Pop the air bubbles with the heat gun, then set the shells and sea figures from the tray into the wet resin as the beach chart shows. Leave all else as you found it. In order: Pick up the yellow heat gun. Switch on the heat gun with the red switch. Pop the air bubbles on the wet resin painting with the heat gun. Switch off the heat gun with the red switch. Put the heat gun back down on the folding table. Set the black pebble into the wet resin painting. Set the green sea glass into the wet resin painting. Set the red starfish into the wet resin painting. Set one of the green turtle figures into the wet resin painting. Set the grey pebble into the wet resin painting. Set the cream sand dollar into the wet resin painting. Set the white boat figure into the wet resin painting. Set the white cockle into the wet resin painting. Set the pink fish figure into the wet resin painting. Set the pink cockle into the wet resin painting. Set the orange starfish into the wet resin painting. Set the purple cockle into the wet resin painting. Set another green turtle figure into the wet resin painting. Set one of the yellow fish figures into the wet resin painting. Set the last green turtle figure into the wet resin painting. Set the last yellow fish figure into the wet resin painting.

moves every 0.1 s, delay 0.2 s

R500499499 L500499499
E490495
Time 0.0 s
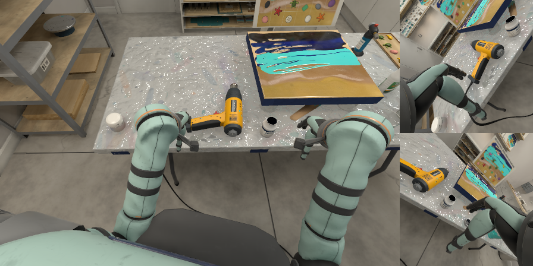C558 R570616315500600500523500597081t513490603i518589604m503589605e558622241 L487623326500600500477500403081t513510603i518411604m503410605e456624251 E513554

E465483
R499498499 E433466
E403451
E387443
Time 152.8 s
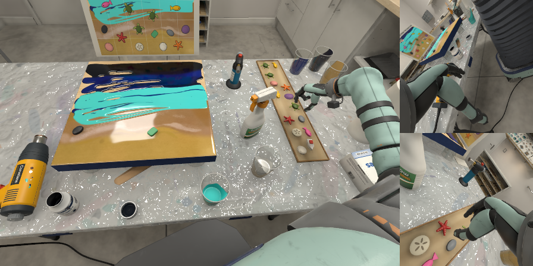C556 R600633370500600500453500588022t513516605i513563605m505537563e609597278 L359628227505600495434500425081t513516600i518405601m503405602e388574162 E475550

R499509499
R499502499500500500500
R500499499
hold
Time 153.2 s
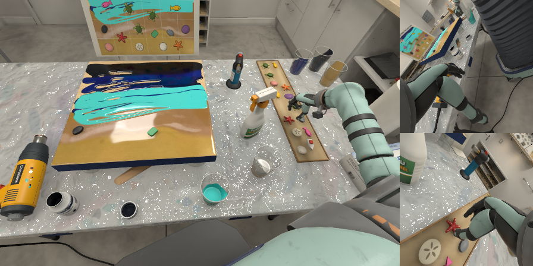C556 R599640369500600501459500591022t513516605i513563605m505537563e608599277 L359628227506600495434500425081t513516600i518405601m503405602e388574162 E475550

hold
R501501500
R501503500500501500500
R501503501
R501503501
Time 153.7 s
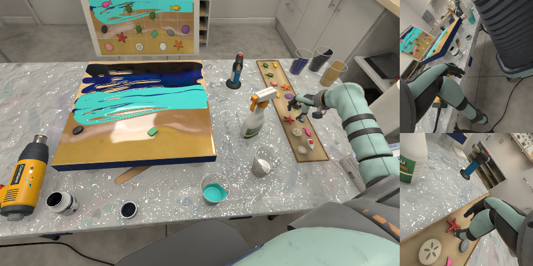C556 R599640369500600500459500591022t513516605i513563605m505537563e607600277 L359628227506600495434500425081t513516600i518405601m503405602e388574162 E475550

R501503500
R501503500500501500500
R501503500
R501503500
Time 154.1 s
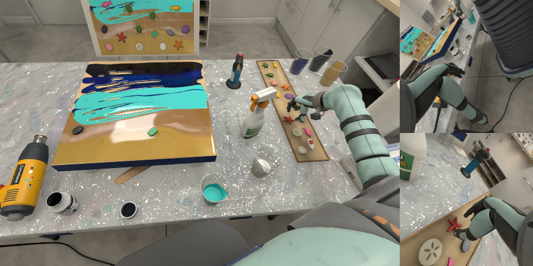C556 R599642370500600500459500591022t513516605i513563605m505537563e607600277 L359628227506600495434500425081t513516600i518405601m503405602e388574162 E475550

R501503500
R501503500
R501503500
R502504500
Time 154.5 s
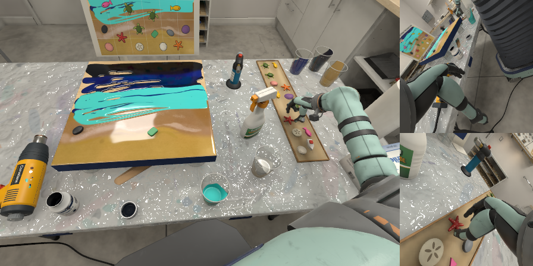C556 R599644370500600500460500592022t513516605i513563605m505537563e606601278 L359628227506600495434500425081t513516600i518405601m503405602e388574162 E475550

R502504500
R501504500
R500504500
R500503500
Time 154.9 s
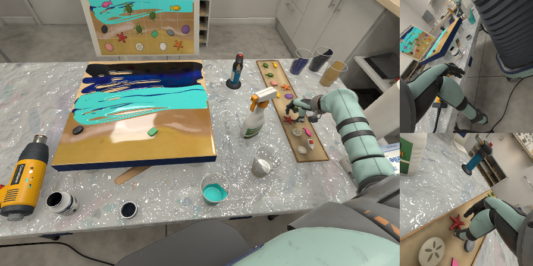C556 R600647370500600500460500592022t513516605i513563605m505537563e605602278 L359628227506600495434500425081t513516600i518405601m503405602e388574162 E475550

R500501499
hold
hold
hold
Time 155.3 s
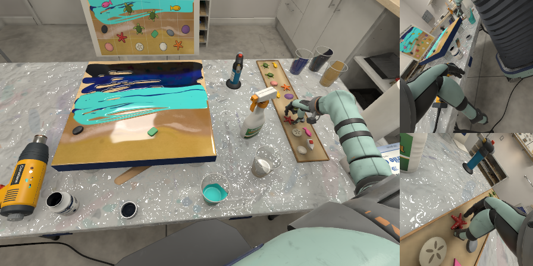C556 R600648370500600500460500592022t513516605i513563605m505537563e604602278 L359628227506600495434500425081t513516600i518405601m503405602e388574162 E475550

hold
hold
R500499499
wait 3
R500498499t500506500i500496500
hold
R500499499t500506500i500496500
R500499499t500505500i500496500
Rt500505500i500496500
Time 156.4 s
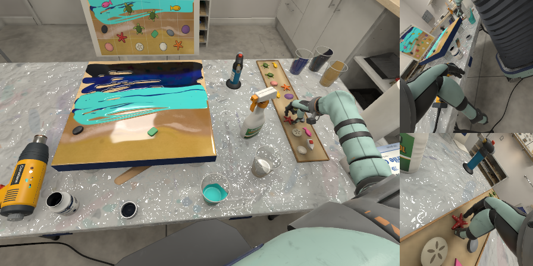C556 R600648370500600500460500592015t513520605i513560605m505537563e604602278 L359628227506600495434500425081t513516600i518405601m503405602e388574162 E475550

Rt500505500i500496500
Rt500505500i500496500
Rt500502499i500499500
Rt500505498i500495499m500500498
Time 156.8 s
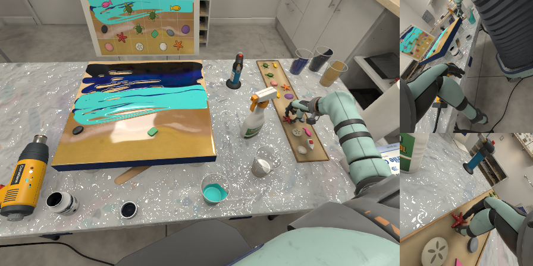C556 R599649370500600500460500592009t513525605i513556605m505537563e604602278 L359628227506600495434500425081t513516600i518405601m503405602e388574162 E475550

Rm500500497
Rt500506498i501494498
Rt500506499m500500497
hold
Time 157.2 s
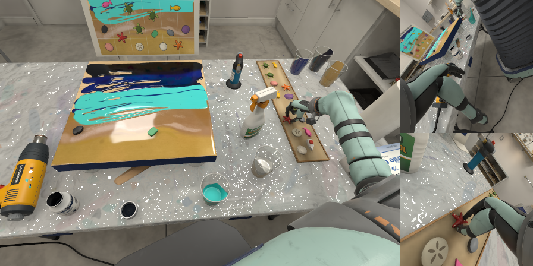C556 R599649370500600500460500592008t513526604i513556605m505537560e604602278 L359628227506600495434500425081t513516600i518405601m503405602e388574162 E475550

R500498499m500500497
R500496499
R500494499
R500491499
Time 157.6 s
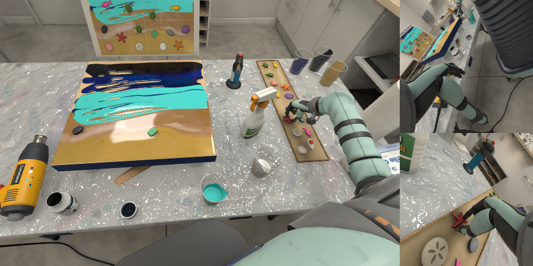C556 R599648370500600500460500592008t513526605i513556605m506537557e604602278 L359628227506600495434500425081t513516600i518405601m503405602e388574162 E475550

R500488499
R502479501
R504469505500499501500
R506460509501497501500e508484512
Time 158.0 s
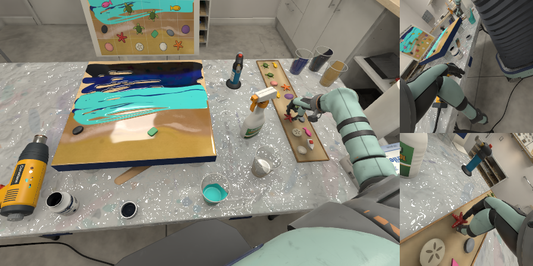C556 R599642370500600500460500592008t513526605i513556605m506537556e607600278 L359628227506600495434500425081t513516600i518405601m503405602e388574162 E475550

R507453513501496500500
R503451516500495500500
R497452519500495500500
R485457520500495500500
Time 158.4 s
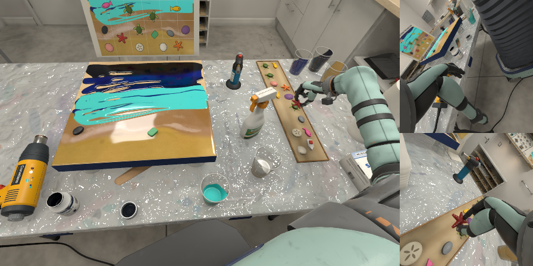C556 R601624376500600501455499589007t513526605i513556605m506537556e611591285 L359628227506600495434500425081t513516600i518405601m503405602e388574162 E475550

R472463520500496500500
R464468519500497500500e489488527
R460473517500497500500
R456479514500497501500
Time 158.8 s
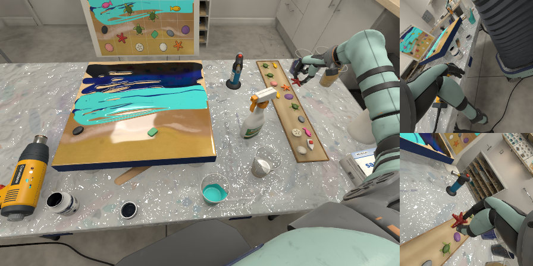C556 R590607385500600501449500586007t513526605i513556605m506537556e608582297 L359628227505600495434500425081t513516600i518405601m503405602e388574162 E475550

R455484510501497501500
R453489507501497500500
R450493505500497501500
R449496502500497501500e478505515
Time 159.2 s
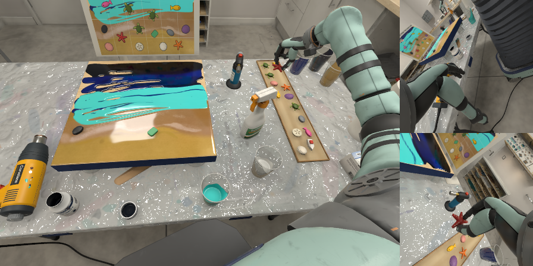C556 R573601390500600501446500584007t513526605i513556605m506537556e604580304 L359628227505600495434500425081t513516600i518405601m503405602e388574162 E475550

R449497498
R449498492501498501500
R451499487500497501500
R452499484500497501500e481508508
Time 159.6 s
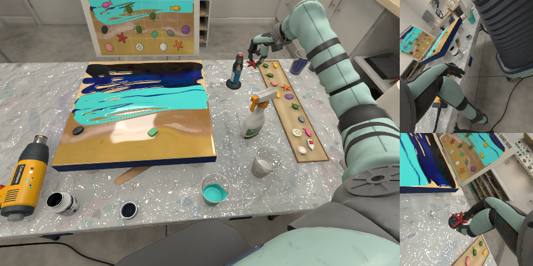C556 R547600390500600501443499582007t513526605i513556605m506537556e593582312 L359628227506600495434500425081t513516600i518405601m503405602e388574162 E475550

R452499483
R452499483500498500500
R453499483500497500500
R453499481500497501500t501506498i500495499m500500499
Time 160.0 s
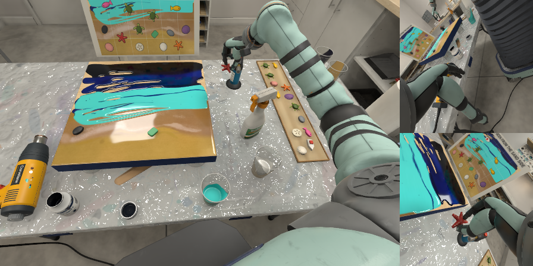C556 R528600385500600501441499580007t513526605i513556605m506537556e587584315 L359628227506600495434500425081t513516600i518405601m503405602e388574162 E475550

R454501479500498501500e474509506
R457502475500498501500
R460503471500498501500
R461504470500498500500
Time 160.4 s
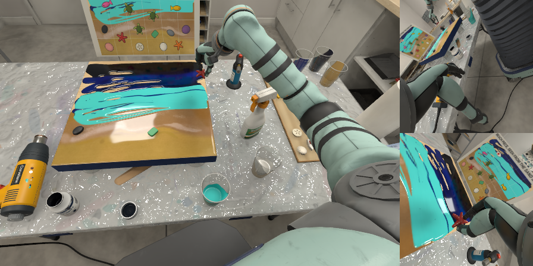C556 R505601374500600501437499578007t513527604i512556605m506537556e575587318 L359628227506600495434500425081t513516600i518405601m503405602e388574161 E475550

R460505469500498500500
R461504468500498501500e472509499
R462504468499498501500
R462504469499497501500
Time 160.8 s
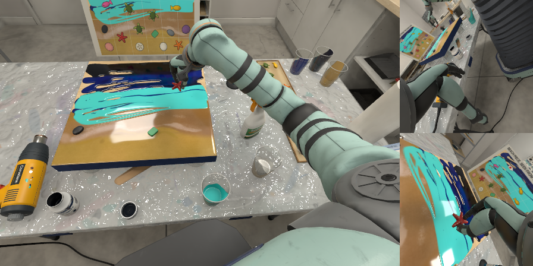C556 R486604361500600501435499576007t513527604i512556605m506537556e564591319 L359628227506600495434500425081t513516600i518405601m503405602e388574162 E475550

R461505470
R460506470500498500500
R459508470500498500500
R458508472500498501500
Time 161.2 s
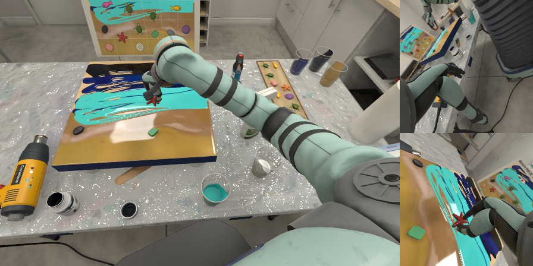C556 R470606349500600501433499574007t513527604i512556605m506537556e554593318 L359628227506600495434500425081t513516600i518405601m503405602e388574162 E475550

R458508474500498501500
R459509474500498500500
R460510474500498501500
R464510478e472493495
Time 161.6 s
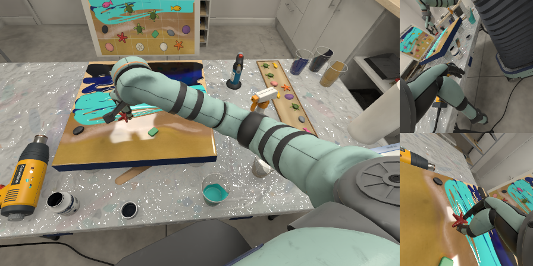C556 R451611337500600500431500572007t513527604i512556605m506537556e538594316 L359628227506600495434500425081t513516600i518405601m503405602e388574162 E475550

R469509482500499501500e478484503
R480510489e486484505
R491510495500499501500
R498506498
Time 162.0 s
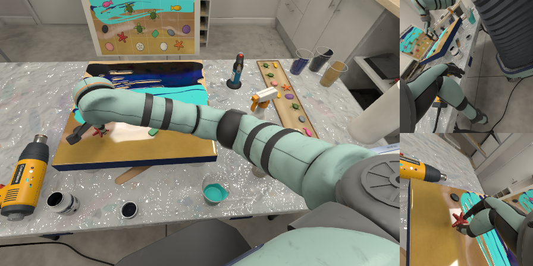C556 R435616328500600501430500571007t513527604i512556605m506537556e524589314 L360628227506600495434500425081t513516600i518405601m503405602e389574162 E475550

Rt500504499i501494499
hold
hold
hold
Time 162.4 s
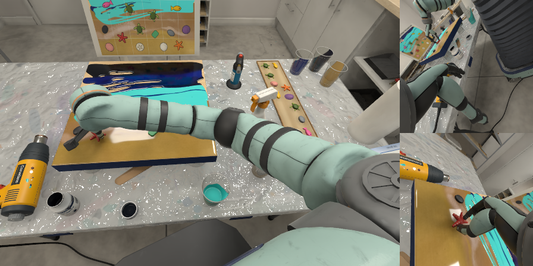C556 R434618328499600500429499571007t513527604i513556605m506537556e524589314 L360628227506600495434500425081t513516600i518405601m503405602e389574162 E475550

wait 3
R502500500
R502501500
R503502500
R503503500
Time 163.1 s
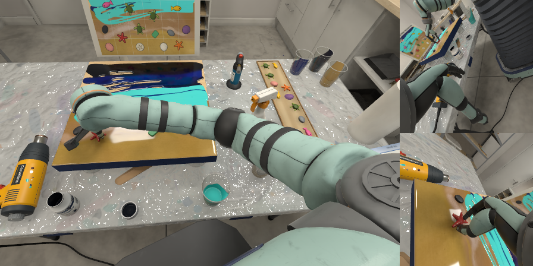C556 R434619328499600500429499571007t513527604i513556605m506537555e524590314 L360628227506600495434500425081t513516600i518405601m503405602e389574162 E475550

R502503500501500499500
R502503500
R502502499
R502501499
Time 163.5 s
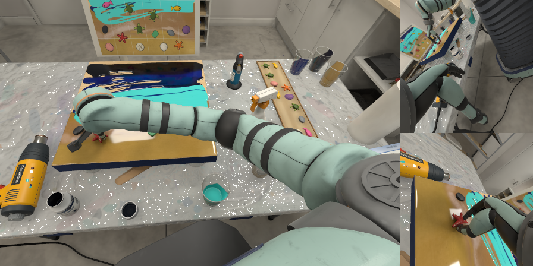C556 R434621328500600501429499571007t513527604i513556605m506537555e525590313 L360628227506600495434500425081t513516600i518405601m503405602e389574162 E475550

hold
hold
hold
Rt500502500i500497500
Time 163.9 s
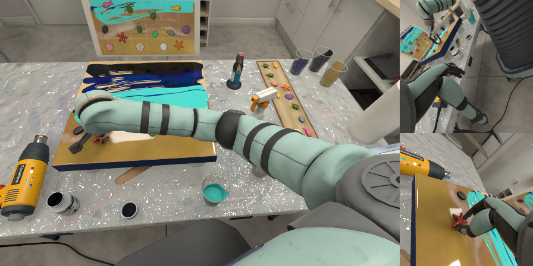C556 R435622328500600501429500571008t513526604i513556605m506537555e525591313 L360628227506600495434500425081t513516600i518405601m503405602e389574162 E475550

Rt500499500i500499500
Ri500501500
Rt500499500i500502500
Rt500498500i500503500
Rt500497500i500503500
Rt500493500i500504500m500500503
Ri500502500m500500505
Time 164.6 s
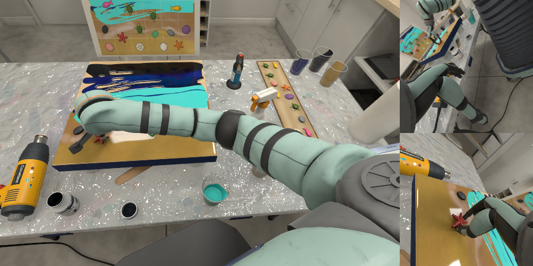C556 R435622328500600501429500571011t513524604i513558605m506537555e525591313 L360628227506600495434500425081t513516600i518405601m503405602e389574162 E475550

Rm500500505
Rm500500504
hold
hold
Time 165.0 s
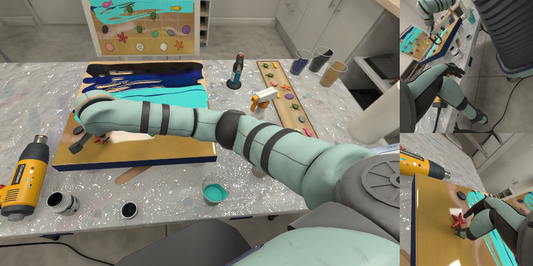C556 R435622328500600501429500571018t513518604i513561605m506536560e525591313 L360628227506600495434500425081t513516600i518405601m503405602e389574162 E475550

R503492500t500498500i500502500
R506484502t500492500i500508500
R514480505500501500500t500489500i500511500
R524478507500502500500e516496511
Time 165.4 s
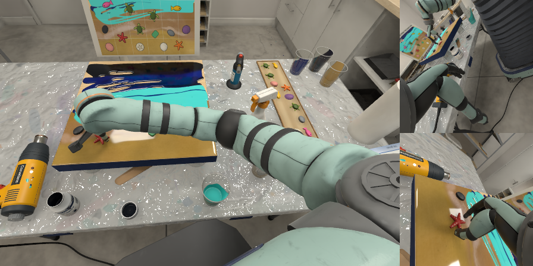C556 R435620328500600501429499570020t513517604i513562606m506536562e525590314 L360628227506600495434500425081t513516600i518405601m503405602e389574162 E475550

R533476510500504500500
R539475514500505500500
R543475516500505500500
R545477516499505500500t500499500
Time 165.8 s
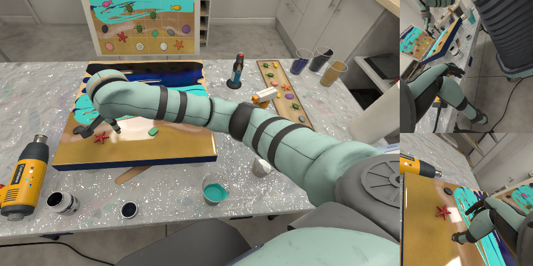C556 R447610332500600501432499574034t512507604i513572606m506537562e532589318 L360628227506600495434500425081t513516600i518405601m503405602e389574162 E475550

R545479517499505499500
R544480518500505499500
R544482519500504499500
R544485519499504500500
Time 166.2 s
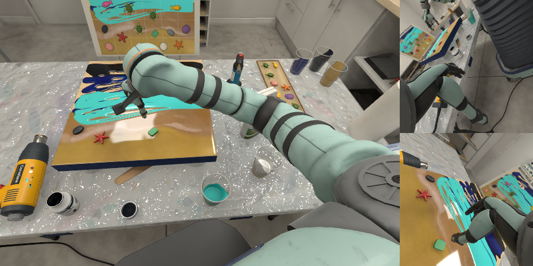C556 R465600339499600501438499578036t512506604i513572605m506537562e547587322 L359628227506600495434500425081t513516600i518405601m503405602e388574162 E475550

R545486520500504500500
R545487521500503499500
R544487521500503499500
R544487521500503500500
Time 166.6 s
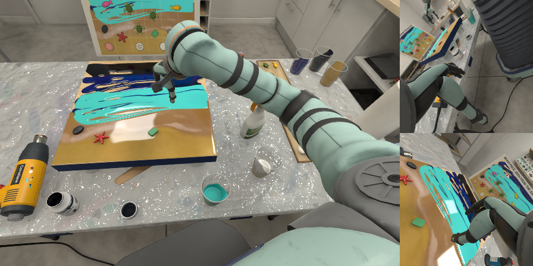C556 R485594348499600501442498582036t512506604i513572605m506537562e563584323 L359628227506600495434500425081t513516600i518405601m503405602e388574162 E475550

R545488520500503500500e533492492
R545489519500503499500
R546491518500503499500
R546493516500503500500e530495486
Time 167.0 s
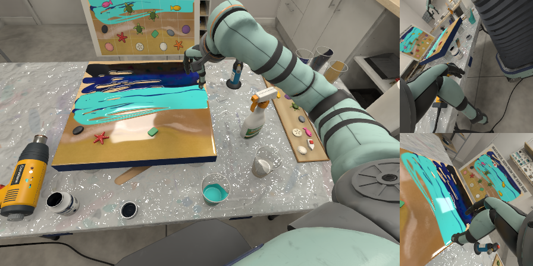C556 R506589358500600501446499584036t512506604i513572605m506537562e583578320 L359628227506600495434500425081t513516600i518405601m503405602e388574162 E475550

R547494514500503500500
R547494513500503499500e527496484
R548494512500503499500
R549495511500503500500
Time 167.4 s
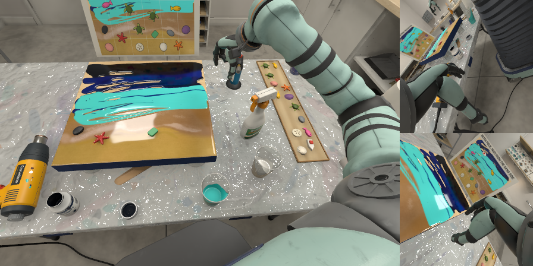C556 R524587364499600501449499586036t512506604i513572605m506537562e594577315 L359628227506600495434500425081t513516600i518405601m503405602e388574162 E475550

R549497511e521499481
R549498511500502499500
R549499510500503499500e515502484
R549500509500503499500
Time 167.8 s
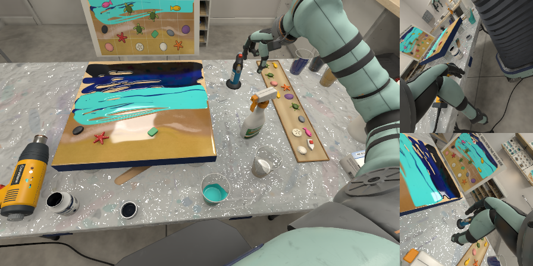C556 R546585369499600501452499588036t512506604i513572605m506537562e604575306 L359628227506600495434500425081t513516600i518405601m503405602e388574162 E475550

R549502508500503499500
R549504506e508506485
R549507506500502500500
R548510507500503500500
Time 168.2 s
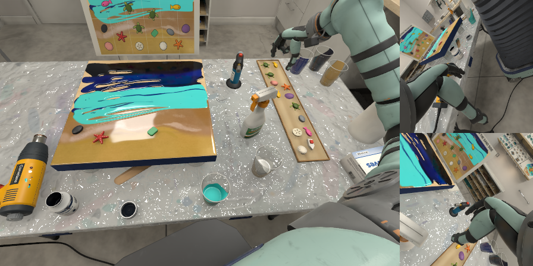C556 R570586373499600501456499590036t512506604i513572605m506537562e612577296 L359628227506600495434500425081t513516600i518405601m503405602e388574162 E475550

R546515510500503499500
R544520512500503499500e496511498
R541525513
R538528512500502499500
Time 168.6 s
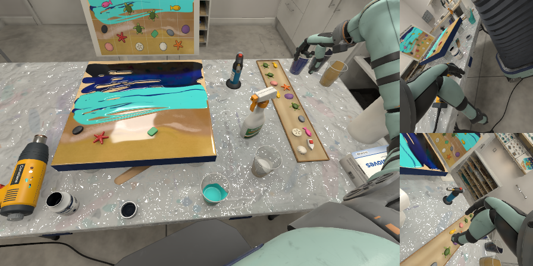C556 R591592378499600501459499591036t512506604i513572605m506537562e612581293 L359628227506600495434500425081t513516600i518405601m503405602e388574162 E475550

R536530511500503499500
R533533510500503499500
R525540510500502499500
R516545511500502499500
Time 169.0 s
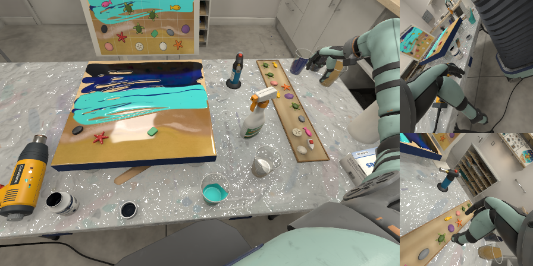C556 R607606383499600501462499593036t512506604i513572605m506537562e609584294 L359628227506600495434500425081t513516600i518405601m503405602e388574162 E475550

R507548510500502499500
R501548508500502499500
R499542506501502499500
R498534504501502499500
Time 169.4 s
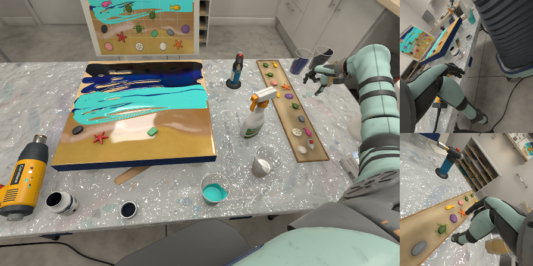C556 R612624387499600500464499593036t512506604i513572605m506537562e605588297 L359628227506600495434500425081t513516600i518405601m503405602e388574162 E475550

R498526501
R498518499
R498508499
R499501500
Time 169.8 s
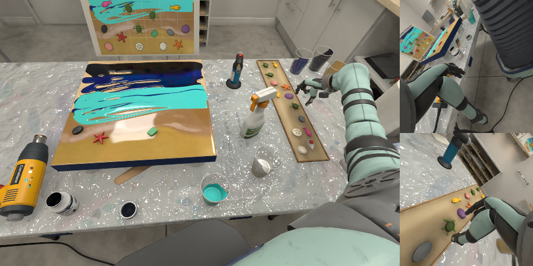C556 R612639388499600501466499594036t512506604i513572605m506537562e600592298 L359628227505600495434500425081t513516600i518405601m503405602e388574162 E475550

hold
R500499499
Rt500503500i500498500
R498500499500498500500t500505500i500496500
R497502498500496500500i500496500
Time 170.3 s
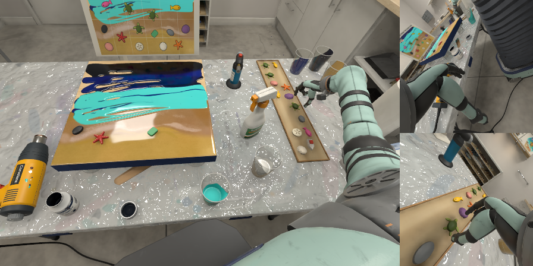C556 R612640388500600501466499594036t512506604i513572605m506537562e599593299 L359628227506600495434500425081t513516600i518405601m503405602e388574162 E475550

R497503497500495500500t500505500i500495500
R498503497500496500500t500504500i500495500
R498503497500496500500t500504500i500496500
R498503497500495500500t500501500
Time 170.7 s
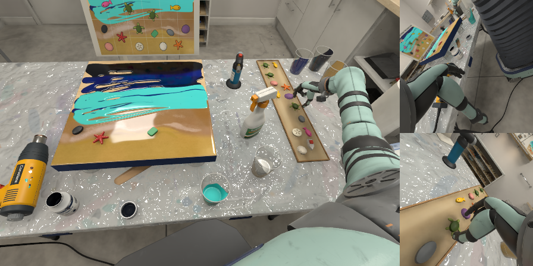C556 R610642388500600501461499592028t513511604i513567606m506537562e599593299 L359628227506600495434500425081t513516600i518405601m503405602e388574162 E475550

R498503498500495500500t500505499i500494499m500500498
R498503498500496500500t500501500i500498500m499500500
R499504498500497500500i500501500m500500501
R499504499500498500500
